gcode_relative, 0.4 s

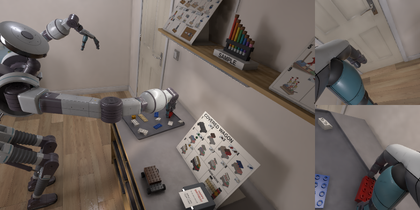R 1020 -295 35, 0 0 -100, 80 60 0, 43, tips 21 15 153, 22 102 154, 9 54 93. L 600 481 329, 0 0 -100, -98 -18 0, 119, tips 21 14 152, 30 -130 154, 6 -130 154. Camera 269 -1279 866, 46 71 -53, 87 -47 11

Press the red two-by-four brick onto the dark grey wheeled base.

T1 G91 G1 X0.5 Y-0.6 Z-6.4 A0.0 B0.0 C0.0 S43.0
